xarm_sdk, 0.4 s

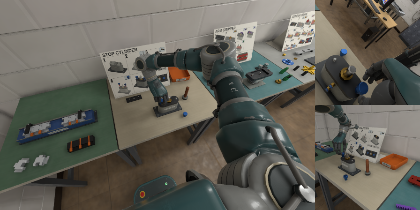R 509 -186 128, -2 2 -100, -94 -34 1, 34, tips 15 22 124, 24 71 125, 6 71 125, -10 40 66, -22 39 60. Base. Head -20 55. Camera 123 -28 672, 54 -20 -82, -34 -94 0
arm.set_servo_cartesian([508.6, -185.9, 128.1, 179.4, 1.2, -70.3])
arm.set_gripper_position(298)
arm.move_thumb(14.9, 22.4, 124.1)
arm.move_index(23.9, 70.6, 125.3)
arm.move_middle(6.3, 71.4, 125.1)
arm.move_ring(-9.9, 40.0, 66.2)
arm.move_little(-21.5, 39.4, 59.7)
base.move(0.0, 0.0, 0.0)
head.move(-20.1, 54.9)

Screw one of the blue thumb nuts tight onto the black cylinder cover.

arm.set_servo_cartesian([509.8, -188.0, 122.7, 179.7, 0.2, -59.2])
arm.set_gripper_position(297)
arm.move_thumb(14.8, 22.5, 124.1)
arm.move_middle(6.3, 71.6, 125.1)
arm.move_ring(-9.9, 39.8, 65.8)
arm.move_little(-21.3, 39.4, 59.9)
base.move(0.0, -0.1, 0.0)
